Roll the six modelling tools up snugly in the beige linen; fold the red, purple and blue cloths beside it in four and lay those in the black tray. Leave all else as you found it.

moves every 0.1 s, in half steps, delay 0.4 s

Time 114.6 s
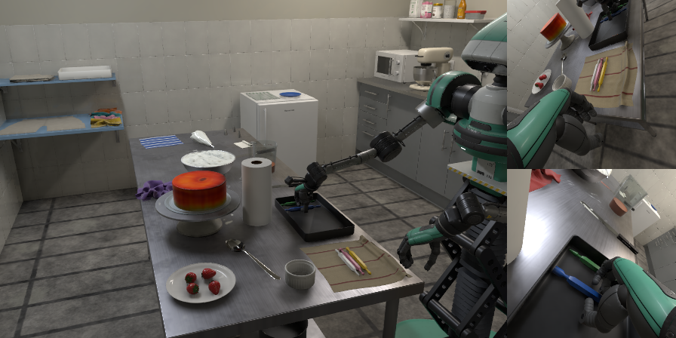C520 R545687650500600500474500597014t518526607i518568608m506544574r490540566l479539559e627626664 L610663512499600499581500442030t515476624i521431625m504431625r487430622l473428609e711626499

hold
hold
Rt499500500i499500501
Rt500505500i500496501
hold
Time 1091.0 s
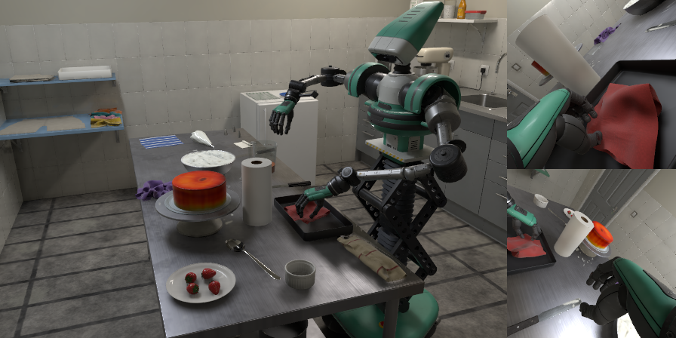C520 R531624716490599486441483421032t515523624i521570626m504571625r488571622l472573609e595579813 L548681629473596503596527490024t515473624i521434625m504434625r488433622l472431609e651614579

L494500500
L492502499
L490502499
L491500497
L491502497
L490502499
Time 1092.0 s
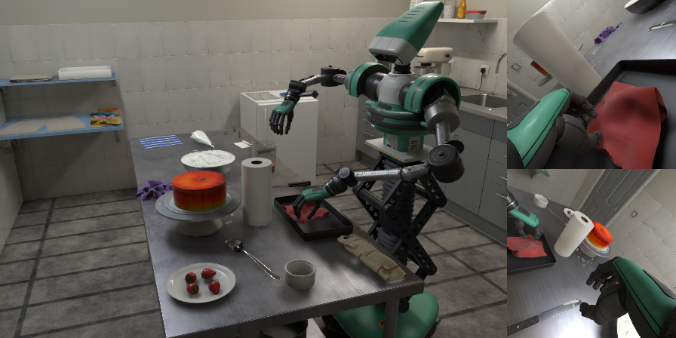C520 R531623716490599486441483421032t515523624i521570626m504571625r488571622l472573609e595579813 L545681628473596503596527490023t515472624i521434625m504434625r488433622l472431609e649615579

hold
hold
L500500500
hold
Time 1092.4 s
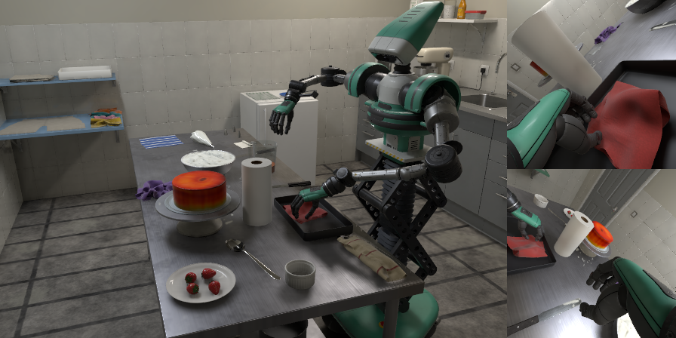C520 R531623716490599486441483421032t515523624i521570626m504571625r488571622l472573609e595579813 L543681628473596503596527490023t515472624i521434625m504434625r488433622l472431609e648615580

Lt500508501i500494501m500494500r500494500l500494500
L500498500t500514500i500490500m500490500r500490500l500490500
L502492501t500516500
L503488499t500514500
L500484500
L500480500500502500500t500499500
L501480503500506500500t500495500
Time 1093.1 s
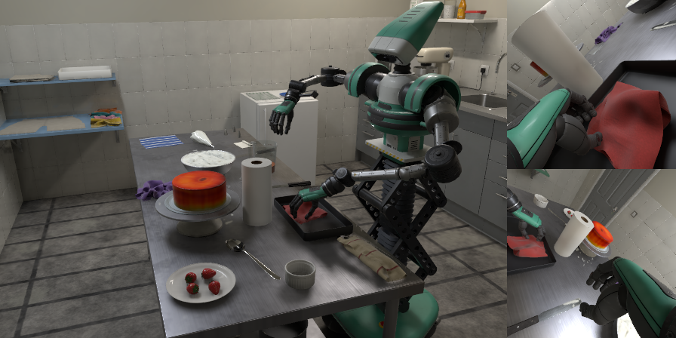C520 R531624716490599486441483421032t515523624i521570626m504571625r488571622l472573609e595579813 L543680628473596503596527490038t515479624i521427625m504426626r488426622l472424609e648615579

L500480506498510499500t500494500
L499484508497516497500
L500488513497522497500
L502492513498528495500
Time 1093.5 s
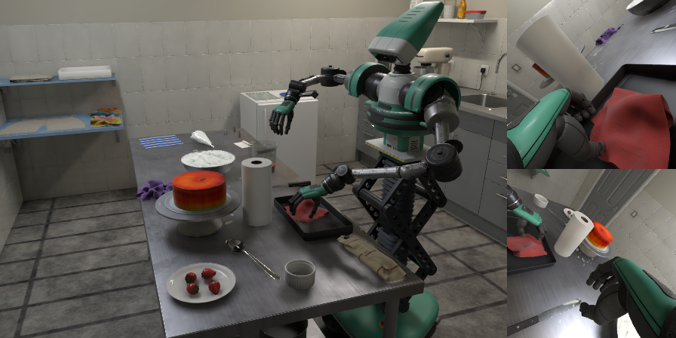C520 R531624716490599486441483421032t515523624i521570626m504571625r488571622l472573609e595579813 L543677628473596503596527488048t515487624i521424625m504424626r488423622l472421609e648613578

L503494516498530495500
L500492517496532494500
L502492518496532494500
L501490515498532495500e468454495
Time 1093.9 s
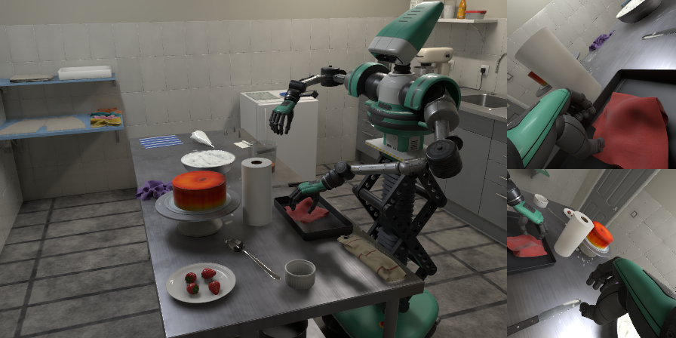C520 R531624716490599486441483421032t515523624i521570626m504571625r488571622l472573609e595579813 L543674630476597505593524473045t515484624i521424625m504424626r488423622l472421609e645608577

L503492516498532495500e465452498
L501492515496532494500
L502494518496532494500
L501492515496530494500
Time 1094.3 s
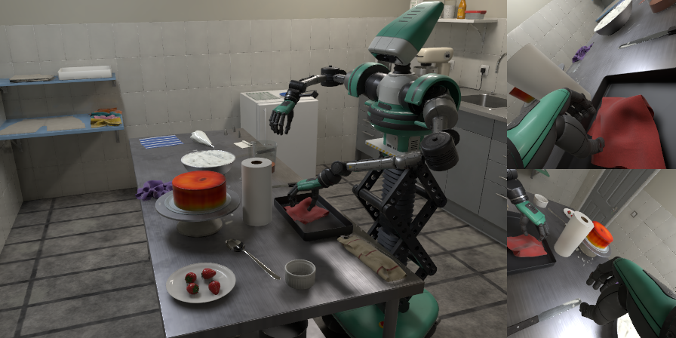C520 R531624716490599486441483421032t515523624i521570626m504571625r488571622l472573609e595579813 L544673634481598507587520454045t515483624i521424625m504424626r488423622l472421609e639600575

L503492516496530494500
L502492518498532495500
L502494518498532495500
L502494518496532494500
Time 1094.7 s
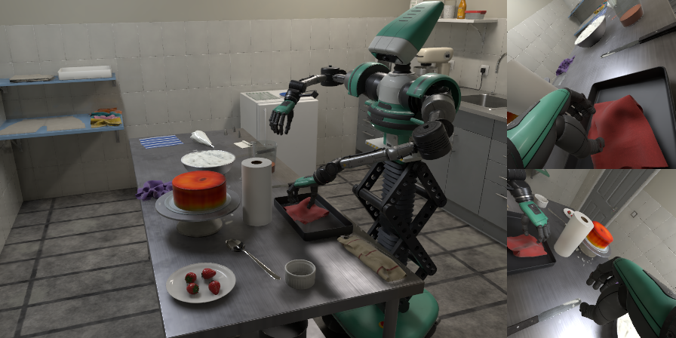C520 R531624716490599486441483421032t515523624i521570626m504571625r488571622l472573609e595579813 L544672637486599507575516435045t515483624i521424625m504424626r488423622l472421609e633593576

L504492518495532496500
L502492518497532497500e476502513
L503494516498530495500
L501496515498528495500
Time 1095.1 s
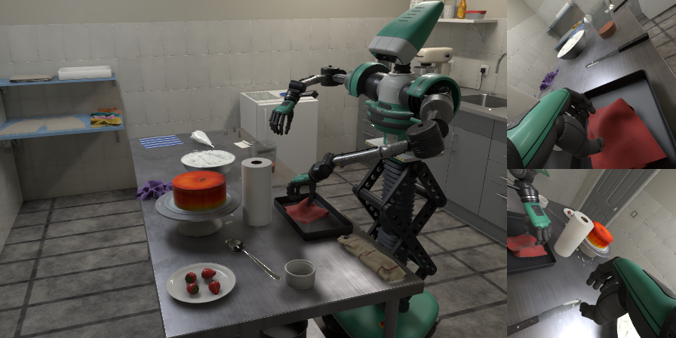C520 R531624716490599486441483421032t515523624i521570626m504571625r488571622l472573609e595579813 L545670640491599507559511420045t515483624i521424625m504424626r488423622l472421609e629595578

L499500515497522497500
L501506511497516497500
L499512508499510497500
L499518508
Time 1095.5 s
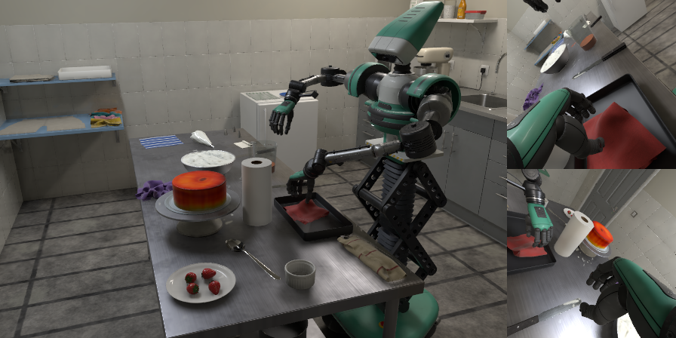C520 R531624716490599486441483421032t515523624i521570626m504571625r488571622l472573609e595579813 L546669644496600506537507407045t515483624i521424625m504424626r488423622l472421609e624596581

L500520506
L502522507
L500522506
L498522506
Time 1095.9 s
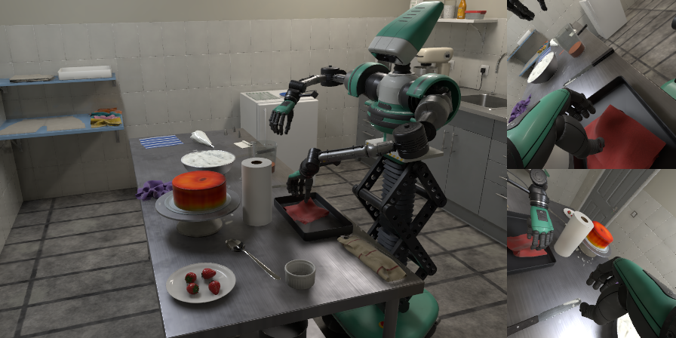C520 R531623716490599486441483421032t515523624i521570626m504571625r488571622l472573609e595579813 L546671646498600505529506405045t515483624i521424625m504424626r488423622l472421609e621598584

L498520506
L500520506
L498518506
L499514504
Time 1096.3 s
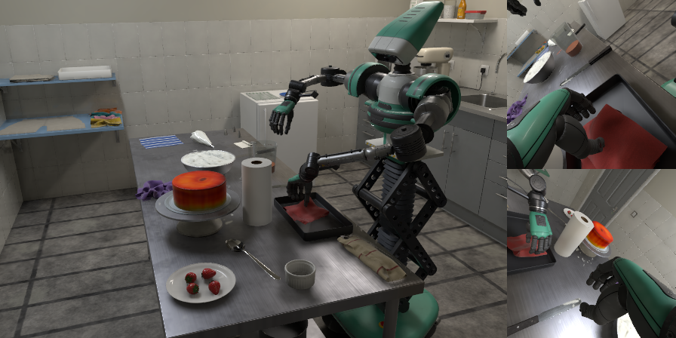C520 R531623716490599486441483421032t515523624i521570626m504571625r488571622l472573609e595579813 L545676648498600505530506405045t515483624i521424625m504424626r488423622l472421609e620600586

L499508502
L500504500
hold
hold
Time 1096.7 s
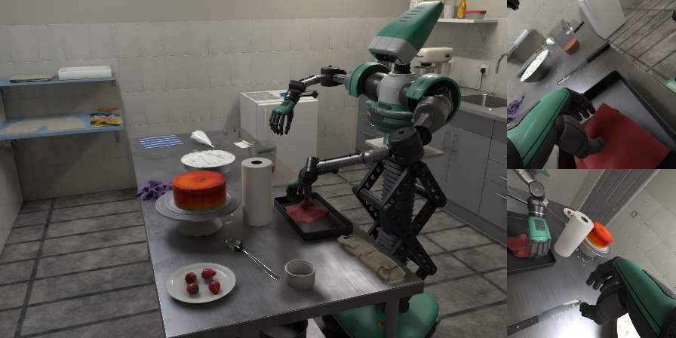C520 R531624716490599486441483421032t515523624i521570626m504571625r488571622l472573609e595579813 L545679649498600505530506405045t515483624i521424625m504424626r488423622l472421609e619602587

hold
Lt500495500i500504500m500506500r500505500l500506500
hold
Lt500495500i500504500m500506500r500505500l500506500
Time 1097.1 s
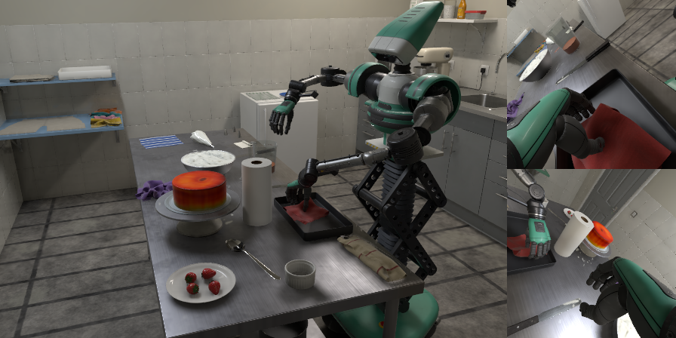C520 R531624716490599486441483421032t515523624i521570626m504571625r488571622l472573609e595579813 L545680649498600505530506405045t515483624i521424625m504424626r488423622l472421609e619603587

Lt500496500i500504500m500506500r500505500l500505500
Lt500496500i500504500m500506500r500505500l500505500
Lt500496500i500504500m500506500r500505500l500505500
Lt500495500i500504501m500506500r500505500l500505500
Lt500495500i500504501m500506500r500505500l500505500
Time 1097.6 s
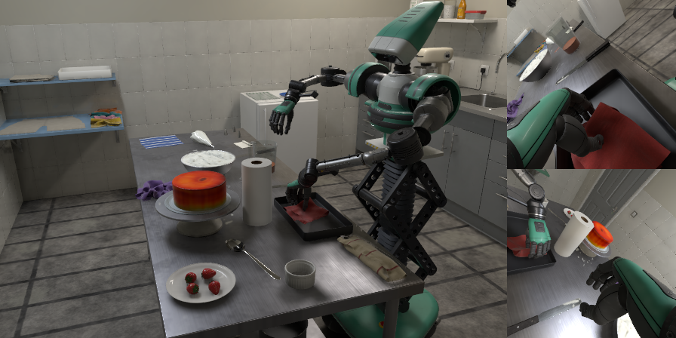C520 R531624716490599486441483421032t515523624i521570626m504571625r488571622l472573609e595579813 L545680649498600505530506405031t515477624i521430625m504432626r488430622l472429609e619603587

Lt500495500i500505500m500506500r500505500l500505500
Lt500495500i500507500m500506500r500505500l500505500
Lt500495500i500507500m500506500r500505500l500505500
Lt500495500i500506500m500506500r500505500l501505500
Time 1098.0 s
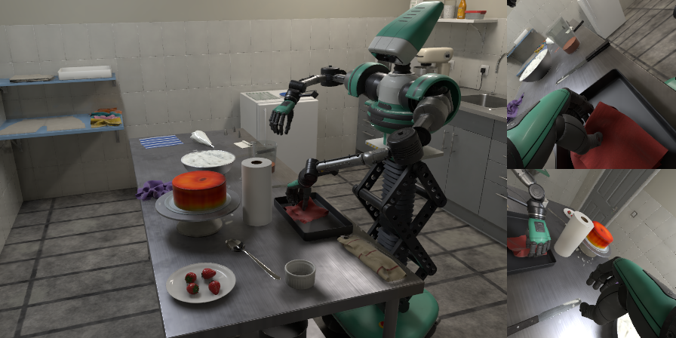C520 R531624716490599486441483421032t515523624i521570626m504571625r488571622l472573609e595579813 L545680649498600505530506405021t515473625i521434626m504439626r488436622l472435609e619603587

Lt500494499i500507499m500506499r500505500l501505500
Lt500494499i500507499m500507499r500505500l500505500
Lt500494500i500506500r500505500l500505500
Li500505500m500504500r500505500l500505500
